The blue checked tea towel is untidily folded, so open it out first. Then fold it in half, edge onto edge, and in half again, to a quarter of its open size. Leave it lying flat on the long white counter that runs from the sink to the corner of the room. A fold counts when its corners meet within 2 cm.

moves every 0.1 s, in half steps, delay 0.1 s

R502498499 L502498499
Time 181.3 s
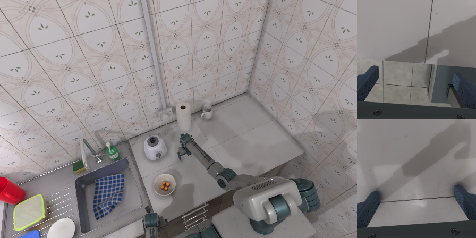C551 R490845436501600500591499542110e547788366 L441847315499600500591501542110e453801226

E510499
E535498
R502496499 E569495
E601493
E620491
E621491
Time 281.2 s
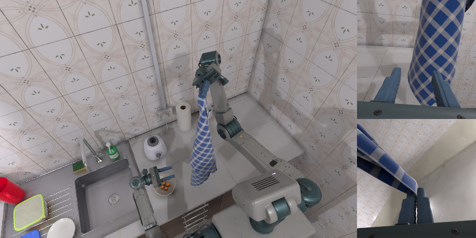C551 R511633376482499402569429488002e546714400 L470785380595503530530499405046e452811284

L505500497500502500505
R508498494499496502500
hold
L503498499500500500500
hold
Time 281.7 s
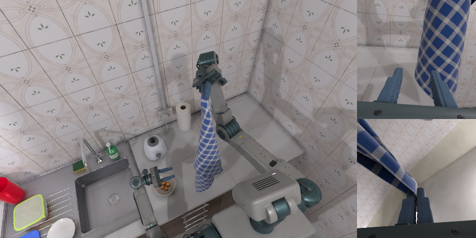C551 R512633375486499401571430491002e546714399 L471786380596503529529499404041e452811284

hold
hold
hold
hold
hold
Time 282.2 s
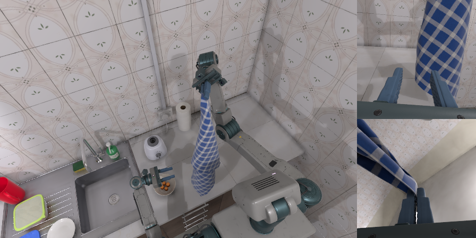C551 R512633375486499401571430491002e546714399 L471786380596503529529499404041e452811284

R507498498
hold
hold
hold
hold
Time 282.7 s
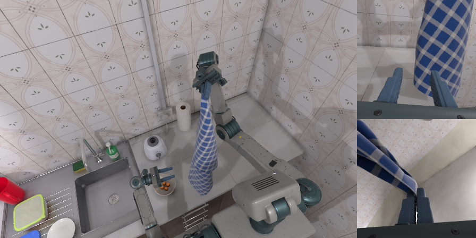C551 R513633375486499401571430491002e546714399 L471786380596503529529499404041e452811284

hold
E506508
E523529
E542553
E553565
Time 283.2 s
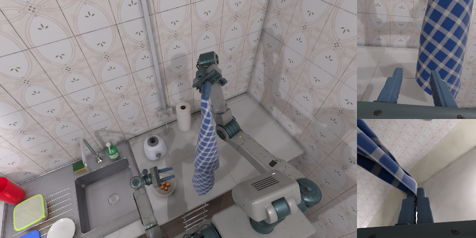C551 R513633375486499401571430491002e546714399 L471786380596503529529499404041e452811284

E545555
hold
hold
hold
hold
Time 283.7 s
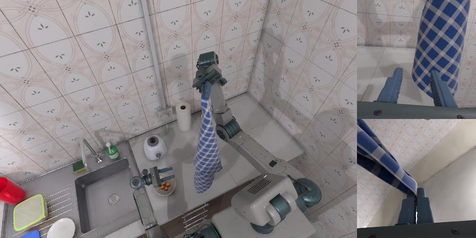C551 R513633375486499401571430491002e546714399 L471786380596503529529499404041e452811284

hold
hold
hold
hold
hold
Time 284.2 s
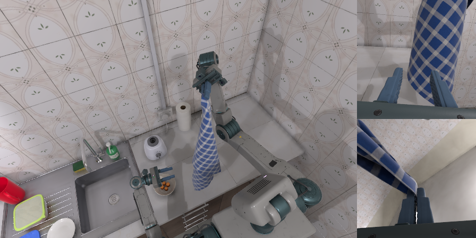C551 R513633375486499401571430491002e546714399 L471786380596503529529499404041e452811284

hold
hold
hold
hold
hold
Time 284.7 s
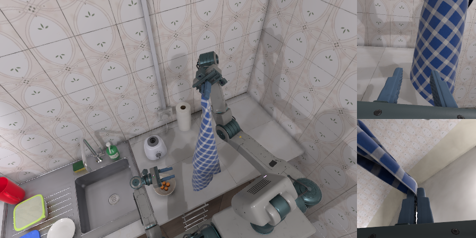C551 R513633375486499401571430491002e546714399 L471786380596503529529499404041e452811284

hold
hold
hold
hold
hold
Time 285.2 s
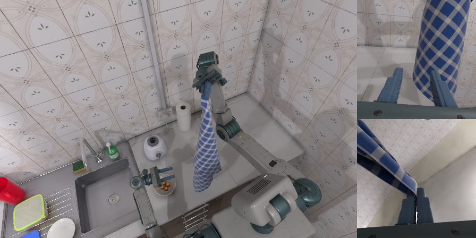C551 R513633375486499401571430491002e546714399 L471786380596503529529499404041e452811284

hold
hold
hold
hold
hold
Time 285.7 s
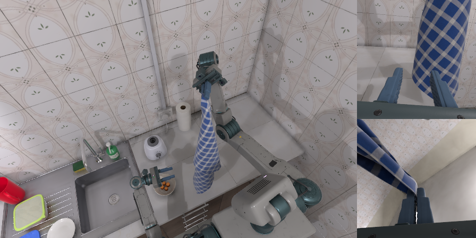C551 R513633375486499401571430491002e546714399 L471786380596503529529499404041e452811284

hold
hold
hold
hold
hold
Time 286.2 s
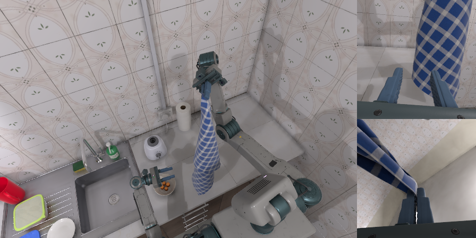C551 R513633375486499401571430491002e546714399 L471786380596503529529499404041e452811284

hold
hold
hold
hold
hold
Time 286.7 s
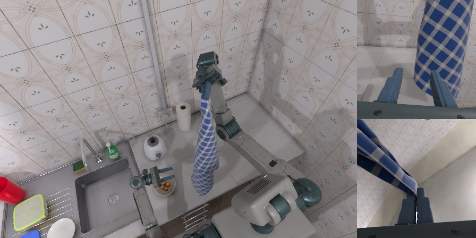C551 R513633375486499401571430491002e546714399 L471786380596503529529499404041e452811284

hold
hold
hold
hold
hold
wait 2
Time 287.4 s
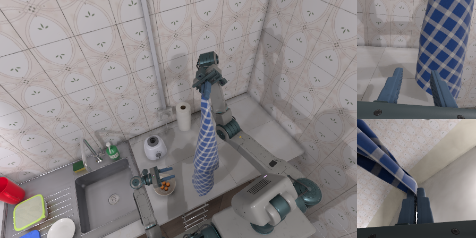C551 R513633375486499401571430491002e546714399 L471786380596503529529499404041e452811284

hold
hold
hold
hold
hold
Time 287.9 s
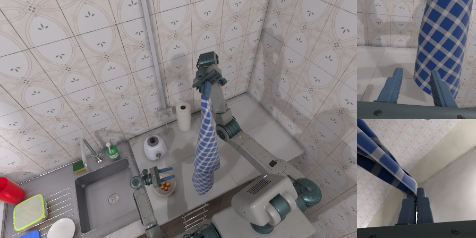C551 R513633375486499401571430491002e546714399 L471786380596503529529499404041e452811284

hold
hold
hold
hold
hold
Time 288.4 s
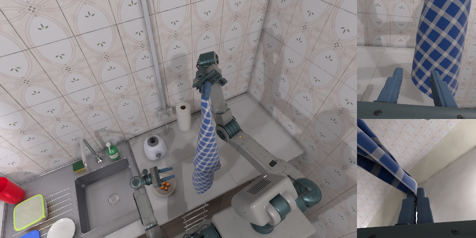C551 R513633375486499401571430491002e546714399 L471786380596503529529499404041e452811284

hold
hold
hold
hold
hold
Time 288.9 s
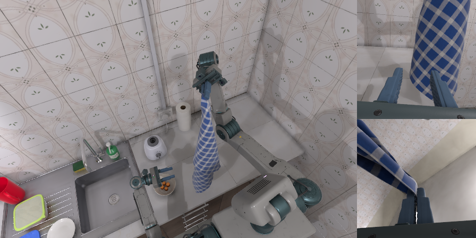C551 R513633375486499401571430491002e546714399 L471786380596503529529499404041e452811284

hold
hold
hold
hold
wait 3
R497498505499508497500
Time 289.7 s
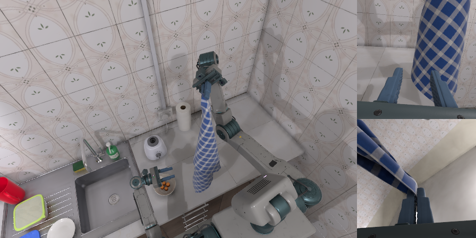C551 R513633375486499401571430491002e546714399 L471786380596503529529499404041e452811284

R486498515501516494500
R472500530500528488500
R464500541500536484500
R459502548501542479500
R458502550501546479500
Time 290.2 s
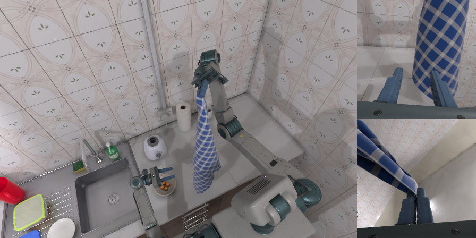C551 R507633381470501405562425479002e549713401 L471786380596503529529499404041e452811284

R457502551502548478500
R459500552504548479500
R461500553504548479500
R463500553502548478500
R466502552501548479500
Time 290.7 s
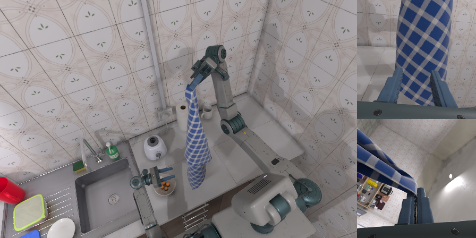C551 R498634391443509419541418461002e553709404 L471786380596503529529499404041e452811284

R469504551501548479500
R471504552502548478500
R472504553502548478500
R475504553502548478500
R478504552502548478500 L502496497
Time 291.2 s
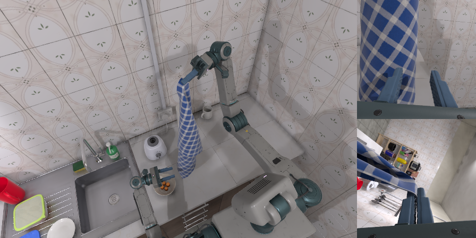C551 R491636403421521443512414451002e555706405 L471786380596503529529499404041e452811284

R479504550501548479500
R482504550498548480500
R485504547493546481500
R488504547487546483500
R492504549482546484500
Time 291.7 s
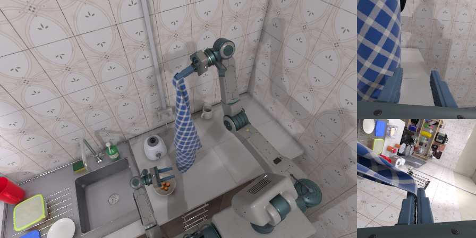C551 R487637412411531466488412453002e555703404 L471785379596503529529499404041e452811284

R494504552479546485500
R498504553478546487500
R500504554478546487500
R503504553479544488500
R505504554478544487500
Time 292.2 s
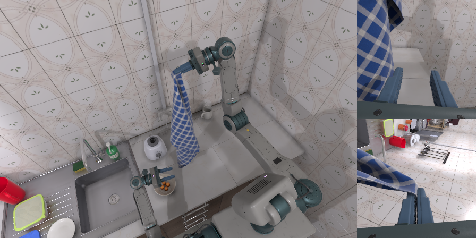C551 R485638423408537491466409475002e554702404 L471785380596503529529499404041e452811284

R506504552479544485500
R507504554479546485500
R509504550479546485500
R510504548478546487500
R512504547478546487500
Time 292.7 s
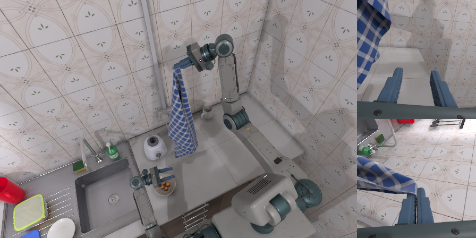C551 R486640433412546510454411498002e554698402 L471785379596503529529499404041e452811284

R514502546479546488500
R516504543479546485500
R516504540479546485500
R517504534479546485500
R517504529479546485500
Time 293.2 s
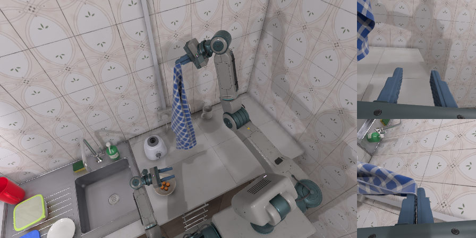C551 R488641442424558529449419528002e553692400 L471785380596503529529499404041e452811284

R516504524479546488500
R516504519479544488500
R514502515477542495500
R513500513474542505500
R514500511472540511500
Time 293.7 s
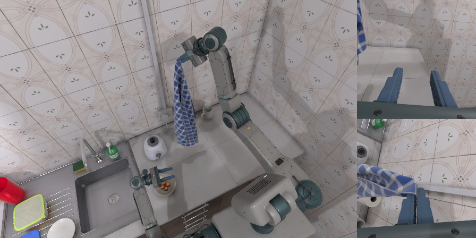C551 R490642446437566540458427554002e551686396 L470785379596503529529499404041e452811284

R513500510472540516500
R514500508471540517500
R512500507471540517500
R510498506471540517500
R510498506471540517500
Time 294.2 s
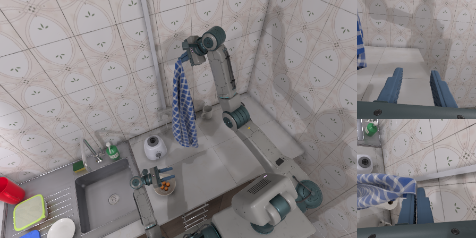C551 R491643448440568543480436574002e551685396 L471785380596503529529499404041e452811284

R511498504471540517500
R511498504474538517500
R510498503480528514500
hold
hold
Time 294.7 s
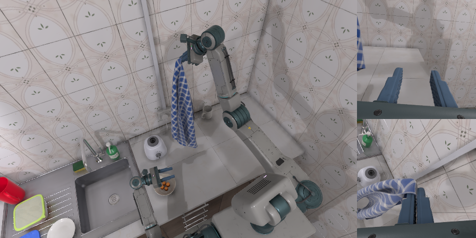C551 R492643449443569544503448585002e551684395 L471785379596503529529499404041e452811284

hold
hold
hold
R507498500491512506500
R509498501482524510500
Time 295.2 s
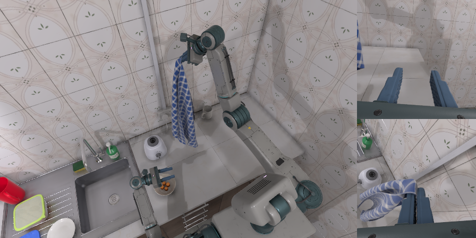C551 R492643449444570545507450586002e551684395 L470785379596503529529499404041e452811284

R510500503475534515500
R510500503472538516500
R509498501471538517500
R509498501471538517500
R507498500472538518500
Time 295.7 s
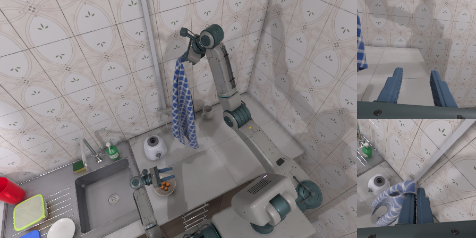C551 R493643450447572545530467589002e552682395 L470785380596503529529499404041e452811284

R509498501472540518500
R507498500472540518500
R505498499472540518500
R505498496471538520500
R505498496473538521500
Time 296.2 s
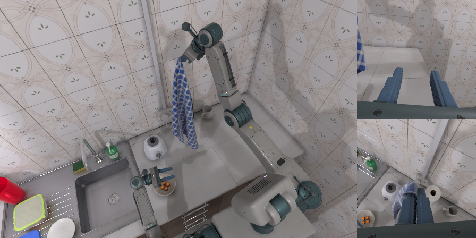C551 R493643450450575544558491581002e552680394 L470785379596503529529499404041e452811284

R505496496474538524500
R505496499474538524500
R505496499474538524500
R505498499474538524500
R504498498474540524500
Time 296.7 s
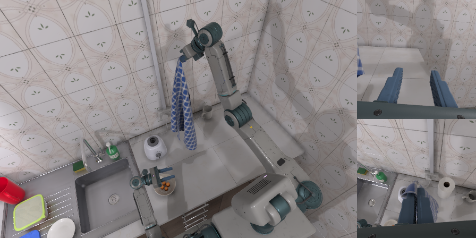C551 R493643450450575544575512566002e552680394 L471785380596503529529499404041e452811284

R504498498474540524500
R504498498474540524500
R504498498474538524500
R505496496474538524500
R507496497474538524500
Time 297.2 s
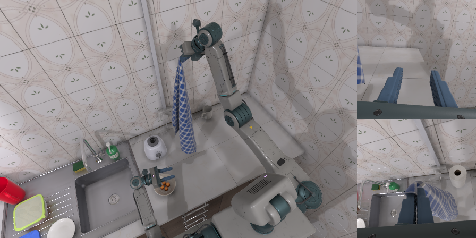C551 R493643450450575543585534540002e552680394 L470785379596503529529499404041e452811284

R507496497475538522500
R505496499475538522500
R504498498475538522500
R504498498475538522500
R504498498479534520500
